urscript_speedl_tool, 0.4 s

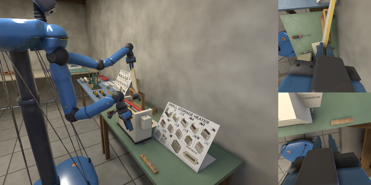R -60 521 818, 30 95 -2, 54 -19 -82, 27. L -75 250 1496, 7 95 30, 97 -14 21, 12. Base. Camera 708, 0 32 95, 100 0 0

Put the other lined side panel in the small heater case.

speedl(in_tool([0.000, 0.000, 0.000, 0.00, 0.00, 0.00]), a=5) # right
rq_move(182) # right
speedl(in_tool([-0.160, 0.051, -0.066, -0.20, -0.24, 1.22]), a=5) # left
rq_move(254) # left
set_base([0.000, 0.000, 0.000])
